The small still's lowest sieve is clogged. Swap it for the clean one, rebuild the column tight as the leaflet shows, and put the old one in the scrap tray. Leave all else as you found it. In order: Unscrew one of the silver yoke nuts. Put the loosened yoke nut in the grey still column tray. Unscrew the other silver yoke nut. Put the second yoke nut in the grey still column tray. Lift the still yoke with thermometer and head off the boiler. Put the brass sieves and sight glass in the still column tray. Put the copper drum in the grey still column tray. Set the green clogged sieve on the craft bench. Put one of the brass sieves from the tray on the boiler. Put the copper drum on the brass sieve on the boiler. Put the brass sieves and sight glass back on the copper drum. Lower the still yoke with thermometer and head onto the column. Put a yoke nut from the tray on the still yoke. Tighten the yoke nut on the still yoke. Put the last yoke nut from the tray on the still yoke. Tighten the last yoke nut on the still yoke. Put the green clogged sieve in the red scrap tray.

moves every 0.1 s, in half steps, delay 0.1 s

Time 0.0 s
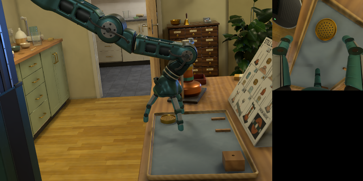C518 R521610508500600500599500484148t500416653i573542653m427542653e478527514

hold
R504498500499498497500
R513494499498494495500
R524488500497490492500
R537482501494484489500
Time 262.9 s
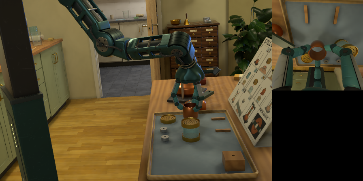C518 R540603509500600500445500417046t500468652i526515652m472516652e473540527

R499530502t499527488i472486485m532477481
R501516503t499527488i472486485m532477481
R499510502500498500500t499527488i472486485m532476480
R503506499t499527488i472486485m532476480
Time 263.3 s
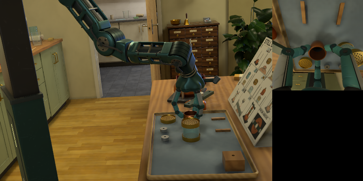C518 R540608509500600500445500416046t500468652i526515652m472516652e474539526

R501506498t499527488i472486485m532476481
R500504500t499527488i472486485m531477481
Rt499527488i472486485m531477481
Rt499527488i472486485m531477481
R500504500t499527488i472486485m531477481
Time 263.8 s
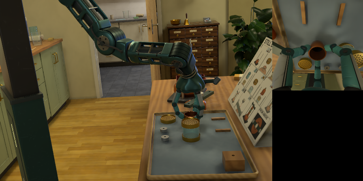C518 R540608509500600500446500416046t500468652i526515652m472516652e474539526

Rt499527488i472486486m531477482
Rt499527488i472486486m531477482
R500506500t499521492i478489490m524483488
R500504500t500507498i492496498m509493497
R499502502t500499500i501500500m500500501
Rt500499500m499500500
Rt500499500i501501500m499501500
R500500500t500498500i501501500m499501500
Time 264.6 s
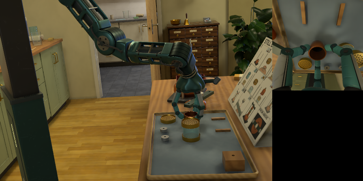C518 R541608509500600500445500416051t500466652i528516652m470517653e474539526

R500492500t500495500i505503500m496502500
R500480500t500491500i509505500m493504499
R499470502t500493500i507504500m494503499
R499466502
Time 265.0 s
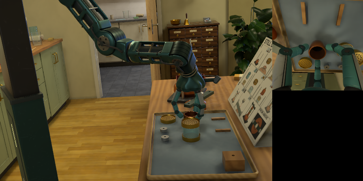C518 R541606509500600500446500416064t500459653i534520652m465520652e474540526

R499466502
R497472501
R498480499
hold
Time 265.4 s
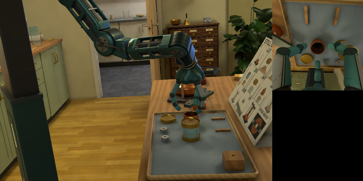C518 R540599509500600500446500416068t500457653i536521652m463521652e473540527

Rm501500500
hold
hold
R500486504500502500500t500496500i504502500m497502500
R500470511500506500500
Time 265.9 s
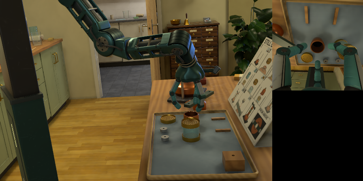C518 R540598509500600500445500416068t500457653i536521652m463521652e473540527

R502452516500508500500t500497500
R504440521500510500500
R506426531500514500500
R505422542500516500500
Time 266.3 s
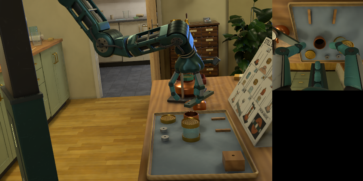C518 R541586514500600500439500421075t500454652i540523652m460523652e473541529

R507426558500514500500
R510434570502514501500
R511436577502514501500
R513436578500514500500
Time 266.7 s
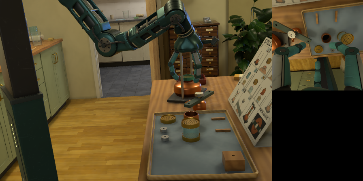C518 R542573525500600500432500427076t500454652i540523652m460523652e475542535

R512438580500514500500
R511440582500514500500
R510440581500514500500
R510440581502514501500
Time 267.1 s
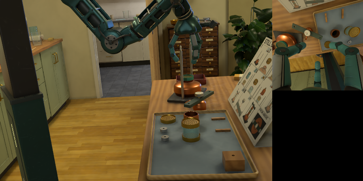C518 R545560542501600500425500434076t500454652i540523652m460523652e479540542

R509448583502512501500
R512456586500510500500
R512470591500506500500
R511482597
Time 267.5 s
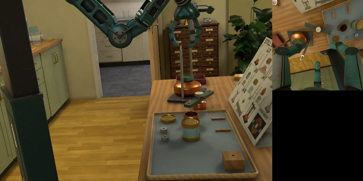C518 R547549560501600500419500441076t500454652i540523652m460523652e485536552

R510492599
R510498599500498500500
R507506595
R504514588
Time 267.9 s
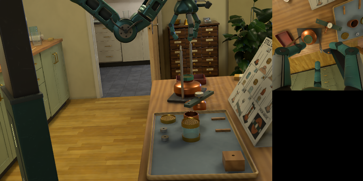C518 R549548580500600500420500441076t500454652i540523652m460523652e486533563

R501536566
R501558542
R500580520
R500592504
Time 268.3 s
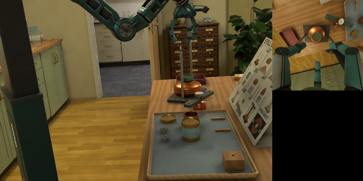C518 R550557593500600500420500441076t500454652i540523652m460523652e482536567

R499600497
R499598497
R498588499
R497574501
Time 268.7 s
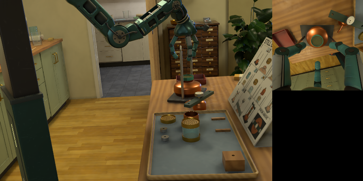C518 R550577593500600500420500441076t500454652i540523652m460523652e475542565

R500556500
R500538500
R501520498
hold
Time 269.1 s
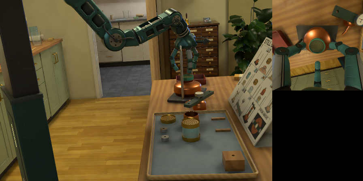C518 R550588593500600500420500441076t500454652i540523652m460523652e473543564

hold
hold
hold
R499504502t500502500i498499500m502499500
R499508502t500508499i491495499m509495499
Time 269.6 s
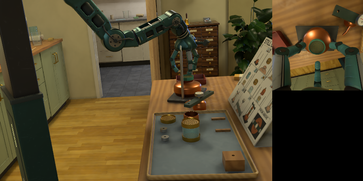C518 R550588593500600500420500441075t500454652i540523652m460523652e473543564

R501512503t500503500i497498500m503498500
R502514501t500499500i501500500m499500500
R502518501m496502501
R500522500t500498500
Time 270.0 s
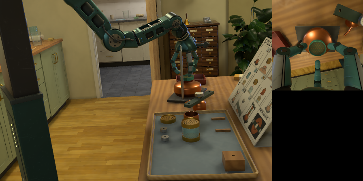C518 R550591593500600500420500441070t500456652i537522652m463521652e473543564

R501520503
R499518502
R501512503
R500510500
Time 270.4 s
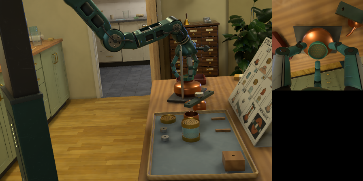C518 R550595593500600500420500441072t500456652i538522652m462522653e473544564

hold
R500502500
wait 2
Rt500505500i496498501m504497500
hold
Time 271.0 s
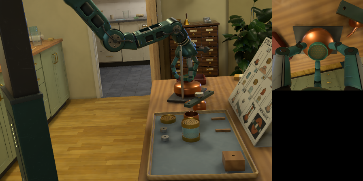C518 R550596593500600500420500441071t500457652i538522652m462522653e473544564

Rt500505500m504497500
Rt500505500i495497500m505497500
Rt500505500i495497500m505497500
Rt500505500i495497500m505497500
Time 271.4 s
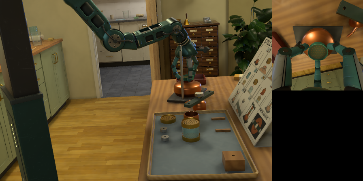C518 R550596593500600500420500441058t500463652i533519653m468518653e473544564

Rt500502500i499500500m501499500
Rt500508498i489494497m510494497
Rt500516494i479488491m521488491
Rt500522491i471483486m528484486
Rt500521492
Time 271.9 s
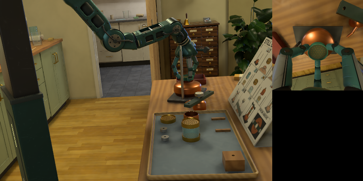C518 R550596593500600500420500441053t500466652i531518652m470517652e473544564

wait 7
R500498500
R500496500
R500494500
R500492500
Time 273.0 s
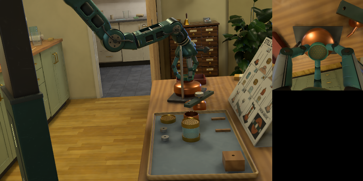C518 R550595593500600500420500441053t500467652i531518652m470517652e473544564

R500490500
R500488500
R500486500
R500482500
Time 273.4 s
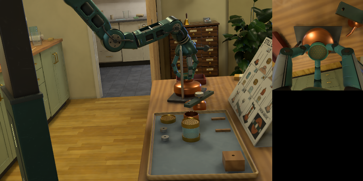C518 R550594593500600500420500441053t500467652i531518652m470517652e473543564

R500478500
R498478499
R498476499i472485487m527486488
R498476499i472485487m527486488
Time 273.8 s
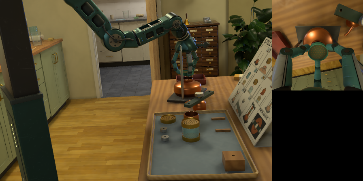C518 R550589593500600500420500440053t500467652i531518652m470517652e473543565

R500478500i472485487m528486488
R500484500i471485487m528486488
R502490501i471485487m528486488
R502494501i471485487m528486488
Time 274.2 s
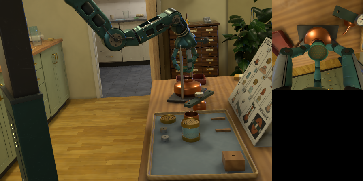C518 R550586593500600500420500441053t500467652i531518652m470517652e474543565

Ri471485487m528486488
Ri471485487m528486488
Ri471485487m528486488
Ri471485487m528486488
R500496500i471485487m528486488
R498484499i471485487m528486488
R499468497i471485487m528486488
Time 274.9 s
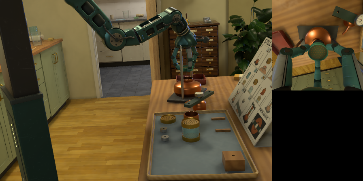C518 R550585593500600500420500441053t500467652i531518652m470517652e474542565

R501450498i471485487m528486488
R501432498i471485487m528486488
R497416501i471485487m528486488
R497404501i471485487m528486488
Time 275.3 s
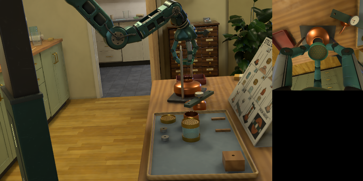C518 R550573593501600500420501441053t500467652i531518652m470517652e478540566

R498402499i471485487m528486488
R496408494i471485487m528487488
R489426475i471485487m528487488
R480446456499502502500i471485487m528487488
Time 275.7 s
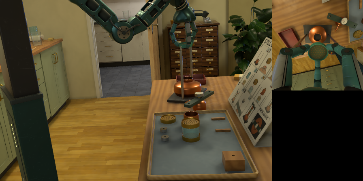C518 R549554592501600500420501440053t500467652i531518652m470517652e484535567

R470470434499504502500i471485487m528487488
R462488419500506500500i471485487m528487488
R454498411500506500500i471485487m528487488
R452506411499506502500i471486487m528487488
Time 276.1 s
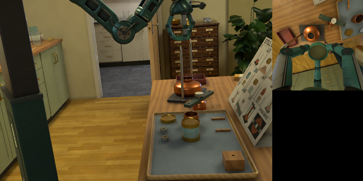C518 R543548578501600500418501443053t500467652i531518652m470517652e481539559

R456524423i471486487m528487488
R459546440i471486487m528487488
R462568457499498502500i471486486m528487487
R464584468500496500500i471486486m528487487
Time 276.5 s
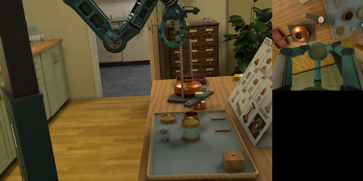C518 R533557562500600500417500444052t500467652i531518652m470517652e471546552

R465592475500494500500i471486487m528487488
R466592478500494500500i471486487m528487488
R470594480500492500500i471486487m529487487
R472596483500492500500i471486487m529487487
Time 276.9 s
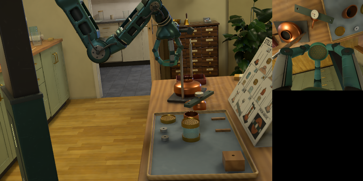C518 R526574558500600500419500441052t500467652i531518652m470517652e455553550

R478600490500490500500i471486487m529487487
R484602497500488500500i471486487m529487488
R489600500498488499500i471486487m529487488
R492594499498490499500i471486487m529487487
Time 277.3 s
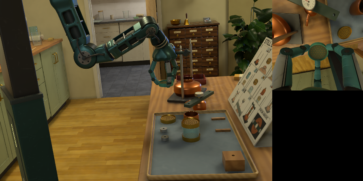C518 R522595556500600500424500435052t500467652i531518652m470517652e445555550

R494580499500492500500i471486487m529487487
R498566499i471486487m529487487
R500550500501500498500i471486487m529488487
R499534502i471486487m529488487
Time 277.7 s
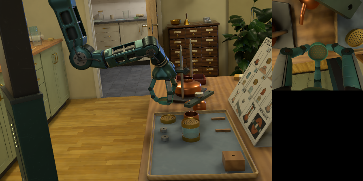C518 R521611556499600500427500432052t500467652i531518652m470517652e443556550

R499520502i471486487m529488487
R499512502i471486487m529488487
R500508500i471486487m529488487
R498508499i471487487m529488487
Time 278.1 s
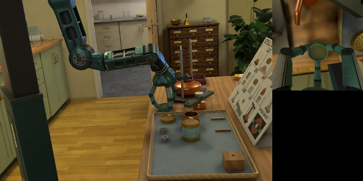C518 R521616556500600500427500432052t500467652i531518652m470517652e443556550

Ri471487487m529488487
Ri471487487m529488487
Ri471487487m529488487
Ri471487487m529488487
Ri471487487m529488487
R500500500i471487487m529488487
R500502500i471487487m529488487
Ri471487487m529488487
R500504500i471487487m529488487
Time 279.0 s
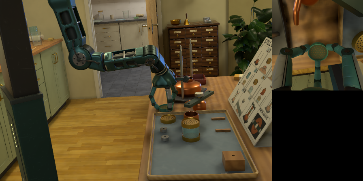C518 R521617556500600500427500432052t500467652i531518652m470517652e443556550

Ri471487487m529488487
Ri471487487m529488487
Ri471487487m529488487
Ri471487487m529488487
Rt500515495i477490491m522491491
Rt500505499i492497498m508497498
R500502500t500499500i501500500m499500500
Rt500499500
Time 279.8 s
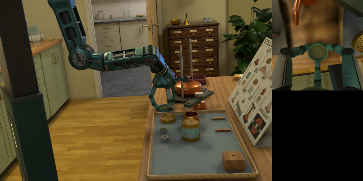C518 R521617556500600500427500432055t500465652i532518652m469518652e443556550

Rt500499499i501501500m498501500
R500498500t500498499i502501500m498501500
R500492500t500495500i505503500m495503500
R500482500t500491500i508504500m492504500
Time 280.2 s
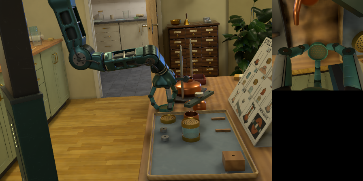C518 R521616556500600500427500432060t500462651i534520652m467519652e443556550

R500472500t500493501i506503500m494504500
R500466500
R500464500
R500468500
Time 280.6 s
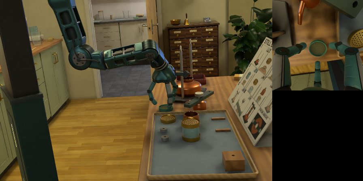C518 R521610556500600500427500432074t500455652i539523652m461523652e443556550

R500476500
R500488500
hold
hold
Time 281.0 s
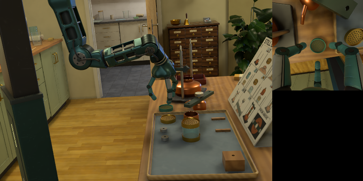C518 R521606556500600500427500432074t500455652i539523652m461523652e443556550

R500490496
R501478494
R500464489
R501458483
R500464465
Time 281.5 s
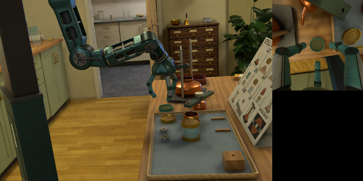C518 R521601555500600500427500432074t500455652i539523652m461523652e444555550

R500476447
R499490434
R500498428
R499504425
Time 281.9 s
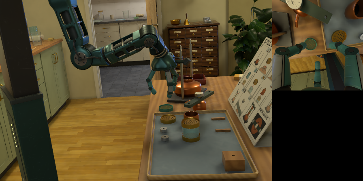C518 R521597541500600500427501432074t500455652i539523652m461523652e446555547

R499506425
R498518436
R499530449
R500540465
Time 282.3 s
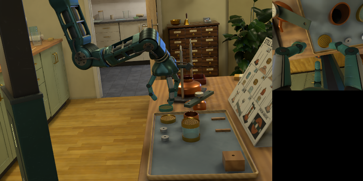C518 R521600528500600501427501432074t500455652i539523652m461523652e449554542

R502544477
R499538487
R498528490
R498514495
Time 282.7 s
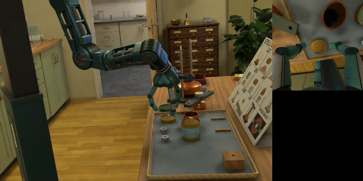C518 R521608524500600500427500432074t500455652i539523652m461523652e449554541

R499504497
hold
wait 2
R500502500
R500506500t500506499i493496499m507496499
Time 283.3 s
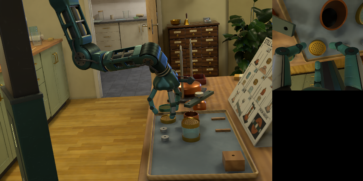C518 R521609524500600500427500432074t500455652i539523652m461523652e449554541

R499510502t500502500i498499500m501499500
R499514502t500504500i495497500m505497500
R499518502t500512498i486492497m514492497
R499518502t500500501i500500501m500500501
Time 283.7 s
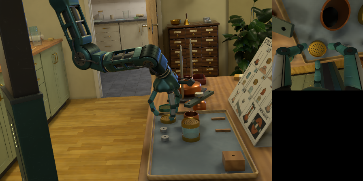C518 R521612524500600500427500432060t500461652i533519651m467519651e449554541

R499516502t500497501
R499514502
R499512502
R499508502
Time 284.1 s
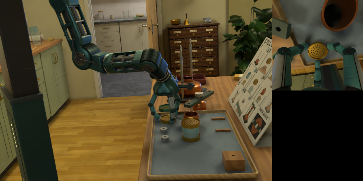C518 R521615524500600500427500432066t500459653i535520653m465520653e449554542

hold
R500502500
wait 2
Rt500506500i495497500m505497500
hold
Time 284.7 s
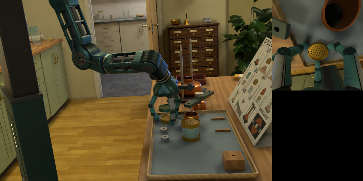C518 R521615524500600500427500432062t500461653i534520653m466520653e449554542

Rt500506500
Rt500506500i495497500m505497500
Rt500501500i499500500m505497500
Rt500505498i494497498m505497498
Rt500513495i484491494m515491494
Rt500522492i474485489m525486489
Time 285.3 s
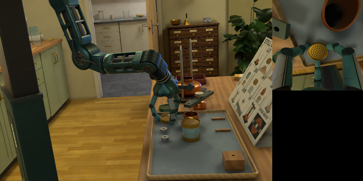C518 R520615524500600500427500432054t500465652i532518652m470517652e449554542

Rt500523491i471483487m527484487
Rm526485488
Ri472484487
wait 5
R500496500
R500492500
R500484500
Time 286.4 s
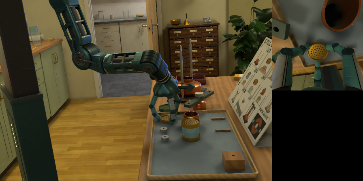C518 R520615524500600500427500432053t500466652i531518652m471517652e449554542

R497478501
R499470502
R501462503500502500500
R505448504500504500500
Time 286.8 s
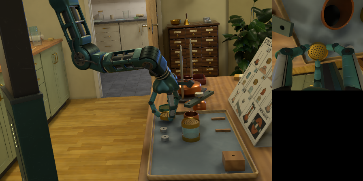C518 R520609524500600500426500432053t500466652i531518652m471517652e448554542

R506434507500504500500
R508420517500504500500
R512412527500506500500
R517412540500508500500
